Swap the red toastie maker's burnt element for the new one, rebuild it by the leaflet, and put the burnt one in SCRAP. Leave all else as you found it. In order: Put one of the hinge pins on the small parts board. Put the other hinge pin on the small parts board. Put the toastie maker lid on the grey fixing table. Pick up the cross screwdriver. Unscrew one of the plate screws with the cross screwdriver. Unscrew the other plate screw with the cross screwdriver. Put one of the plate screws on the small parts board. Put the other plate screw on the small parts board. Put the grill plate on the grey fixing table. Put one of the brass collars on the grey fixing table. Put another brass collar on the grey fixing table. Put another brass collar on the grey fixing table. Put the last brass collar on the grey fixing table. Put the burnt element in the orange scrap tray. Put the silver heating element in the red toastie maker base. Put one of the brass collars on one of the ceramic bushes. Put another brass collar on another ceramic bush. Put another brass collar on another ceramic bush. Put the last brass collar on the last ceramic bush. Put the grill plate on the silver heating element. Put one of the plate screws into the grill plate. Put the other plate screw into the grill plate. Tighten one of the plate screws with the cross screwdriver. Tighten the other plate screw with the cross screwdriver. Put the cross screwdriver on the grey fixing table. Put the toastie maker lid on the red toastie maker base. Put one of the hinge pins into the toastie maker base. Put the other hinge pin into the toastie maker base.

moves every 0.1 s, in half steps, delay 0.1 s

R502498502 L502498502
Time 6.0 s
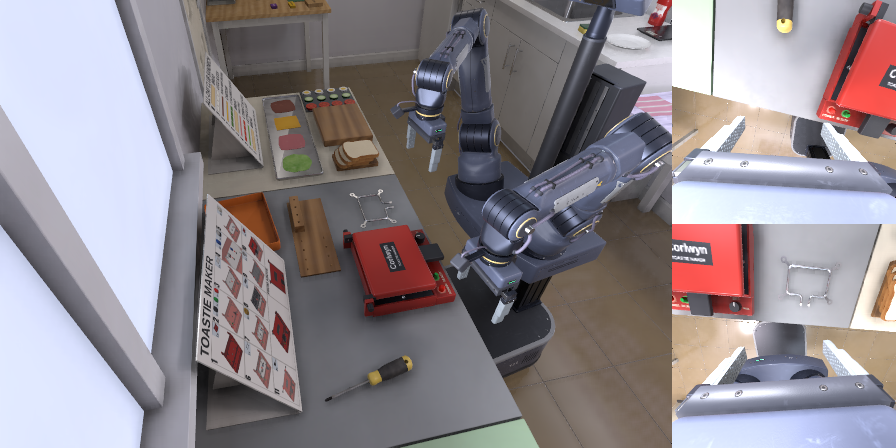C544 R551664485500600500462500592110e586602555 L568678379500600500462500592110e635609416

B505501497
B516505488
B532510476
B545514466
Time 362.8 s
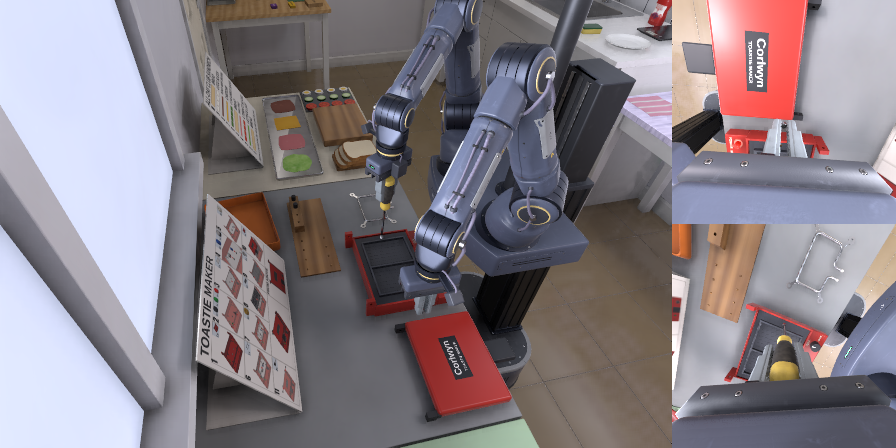C544 R524670451499600501576500565029e564576509 L540690378501600500402501479008e574577424

hold
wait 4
R500498500
hold
hold
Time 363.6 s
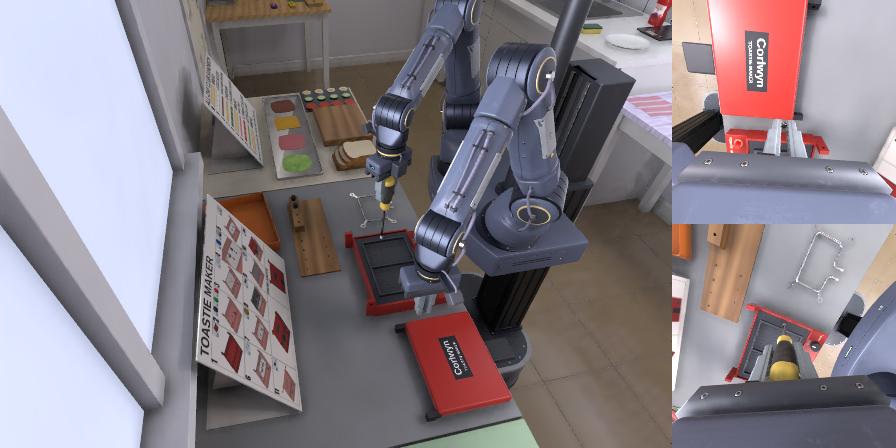C544 R523670451499600501576500565029e564576509 L540690378501600500402501479008e574577424

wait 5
R502500502
R502502502
R504504503
R504504503
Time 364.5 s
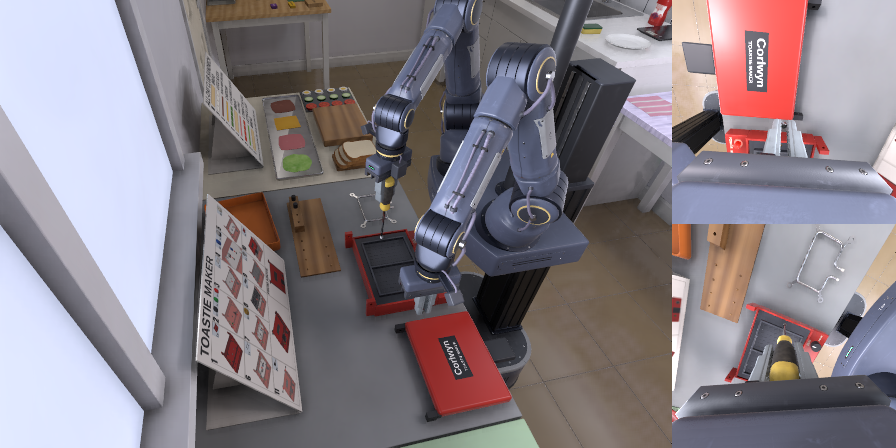C544 R524671451499600501576500565029e564576508 L540690378501600500402501479008e574577424

R502504502
R500504502
R500504502
R502504502
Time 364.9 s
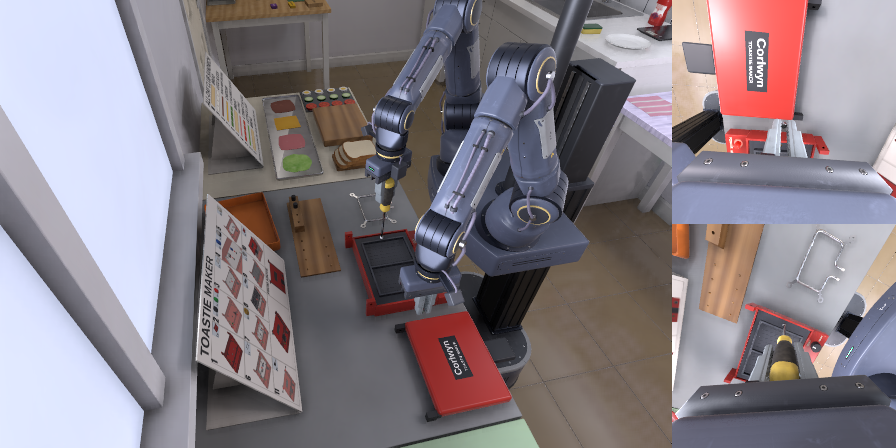C544 R524671451499600501576500565029e563576508 L540690378501600500402501479008e574577424

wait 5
R502506502
hold
R502506502500492500500
R502506502500476500500
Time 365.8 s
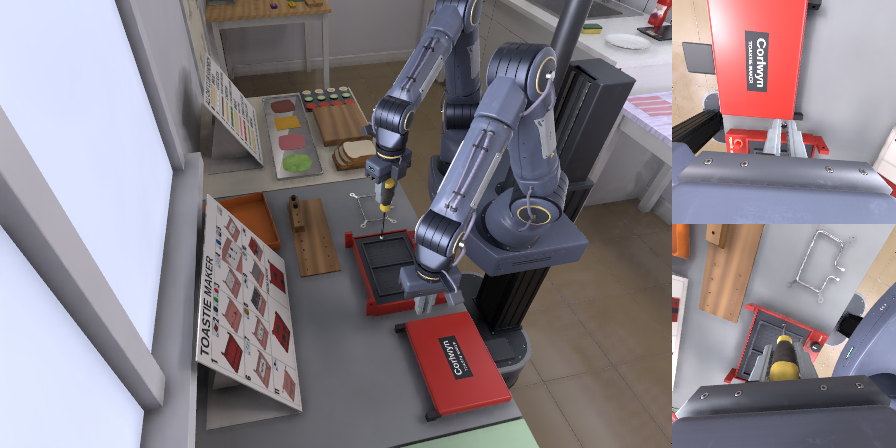C544 R524671451499600501575500566029e563576508 L540690378501600500402501479008e574577424

R502506502500462500500
R502506502500456500500
R502500502500466500500
R501496504500486500500
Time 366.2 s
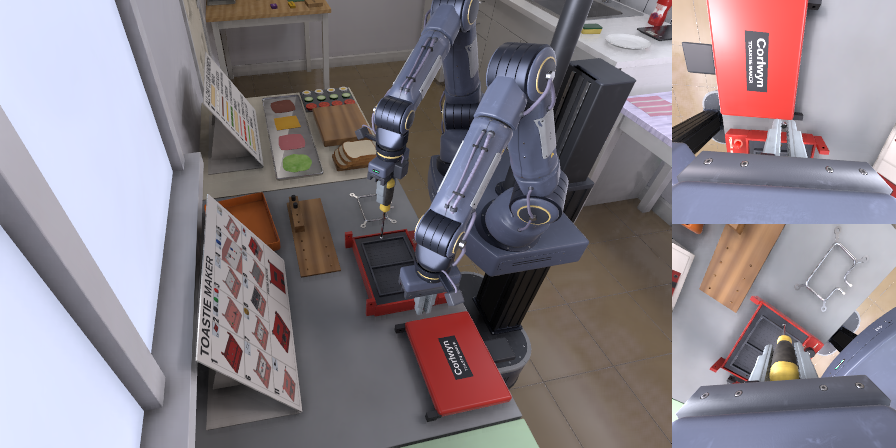C544 R524671450499600501556500583029e561577510 L540690378501600500402501479008e574577424

R501496504500502500500
R502496502500510500500
R502498502500508500500
hold
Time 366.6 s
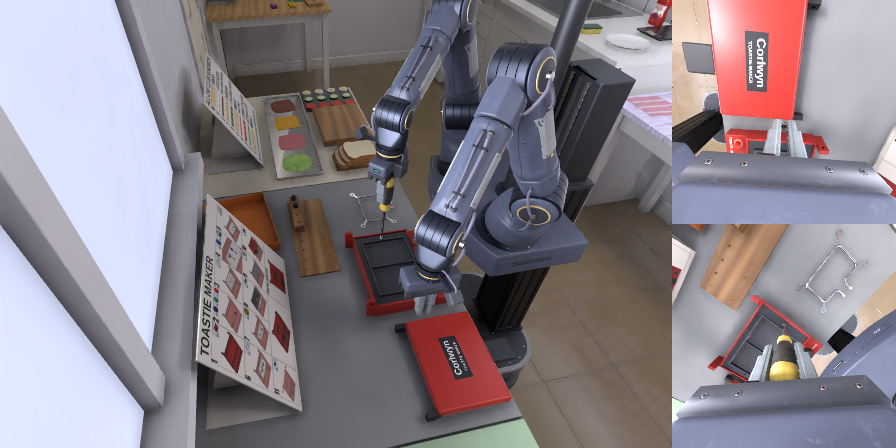C544 R524671451499600501559500581029e562576510 L540690378501600500402501479008e574577424

R502498502
hold
hold
hold
R502496502 L499498504
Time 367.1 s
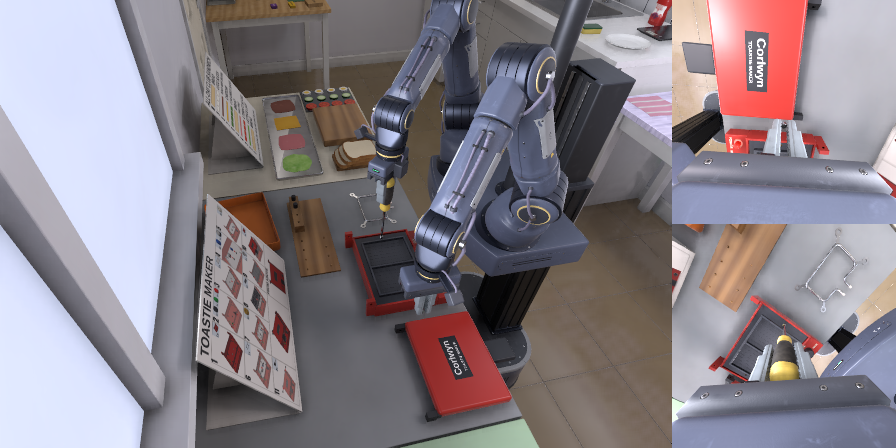C544 R524671451499600501559500581029e562576510 L540690378501600500402501479008e574577424

R502492502 L497498506
R502488502 L491496509
R502484502 L486494512
R502478500 L480494515
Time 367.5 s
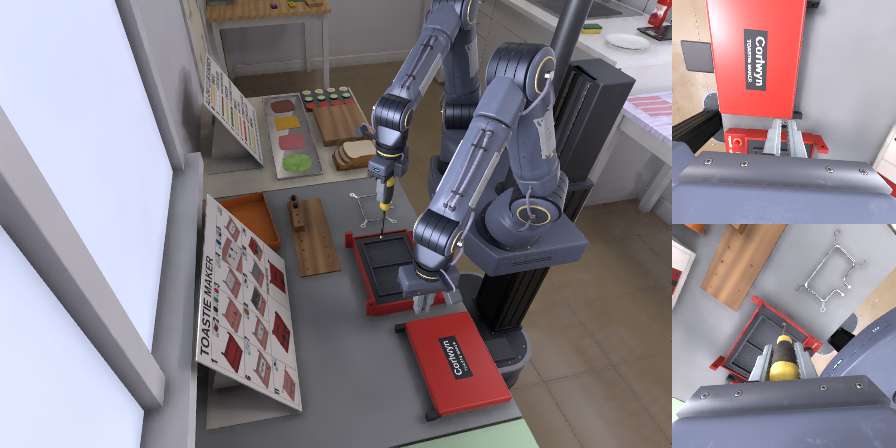C544 R524669451499600501559500581029e562576510 L538689379501600500402501479008e574577425

R502470500 L475492519
R504464503 L468490524
R503460505 L464490527
R502458512 L457490530
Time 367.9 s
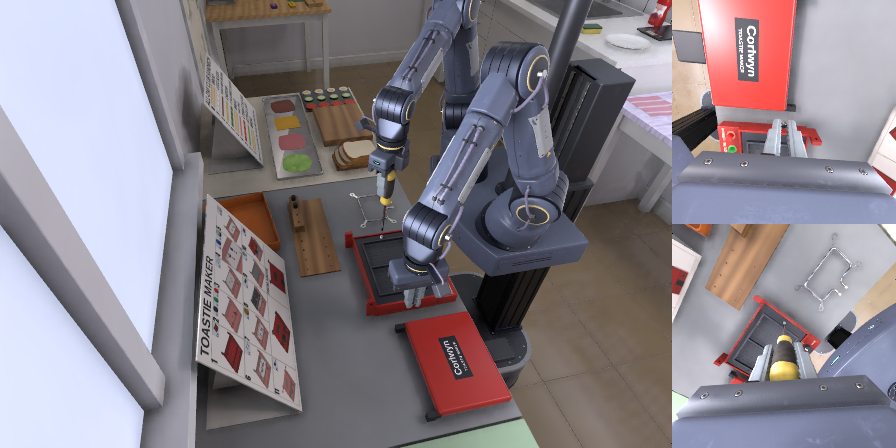C544 R524663451499600501559500581029e564575513 L533688383501600500402501479008e571578429

R499460522500496500500 L453488534
R498466540500492500500 L446486537
R498476556500486500500 L442486540500500502500
R499486568500484500500 L437488548
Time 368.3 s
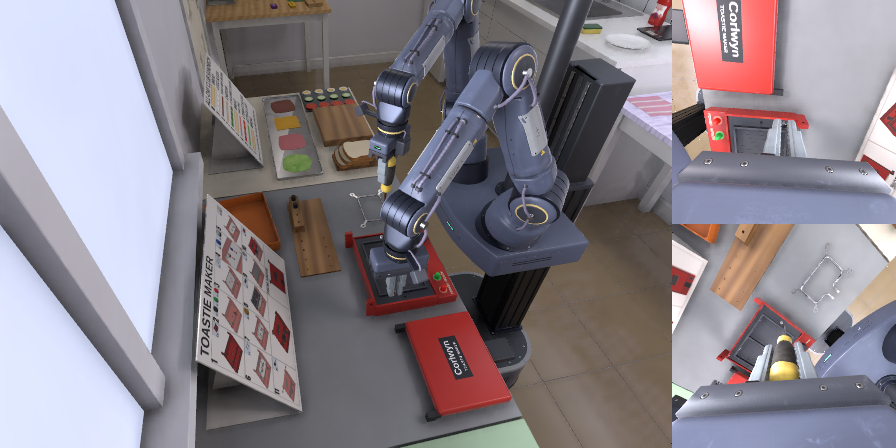C544 R523656456499600500556500583029e565573520 L522686390501600500402501479008e567580434

R497490576500482500500 L432488555
R495492580500482500500 L433490561
R494492584500482500500 L432494567
R496492584500482500500 L435498574
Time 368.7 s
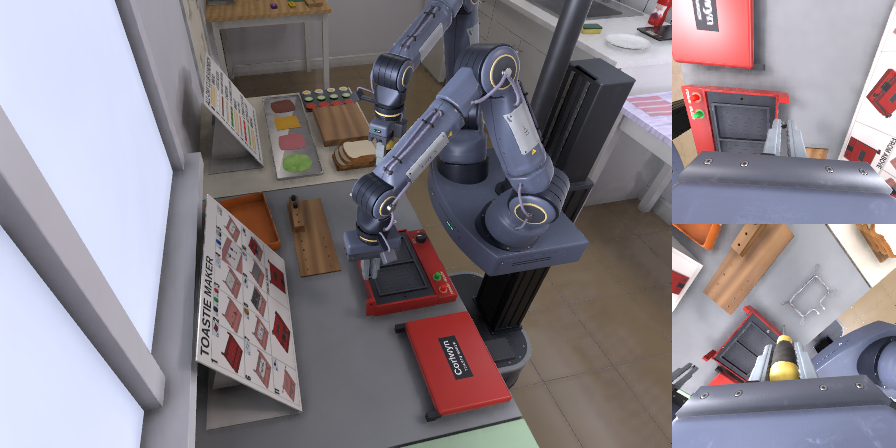C544 R522654471499600500544501590029e568571533 L508684401500600500402500479008e562584441

R497490580502482500500 L441500577
R493492580502482498500 L447502579
R492492584500480498500 L451504580e477528547
R496492586500480500500 L452508582
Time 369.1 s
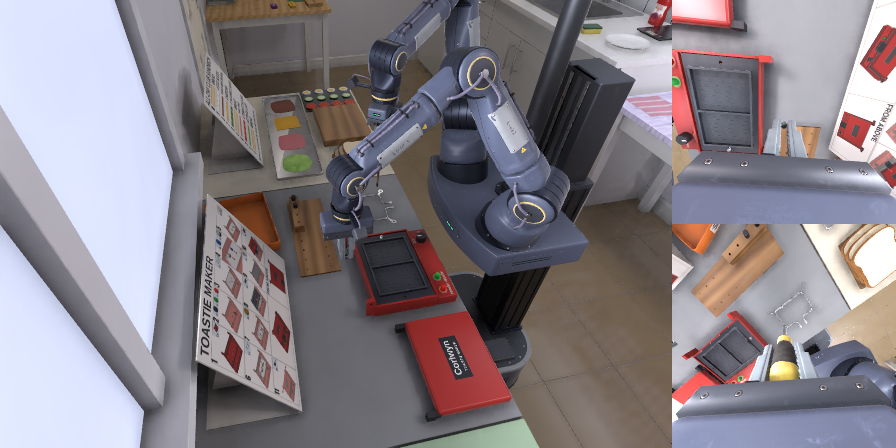C544 R521653488499600500532500595029e572572546 L496684417500600500402500479008e557589450

R498490585500482500500 L456510581
R499490581502482500500 L455510579
R499490579502482500500 L453510578
R497492576502482500500 L453508578
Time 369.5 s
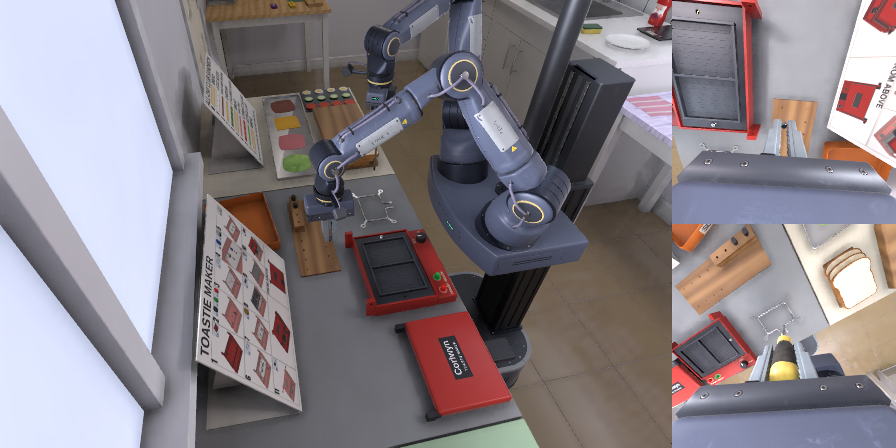C544 R520651506499600500519501598029e579573556 L486687433500600499402500479008e553596458

R499494581500482500500 L454506582
R499494581500480500500 L454506581
R499494581500480500500 L453508580
R495492578502482500500 L455508577
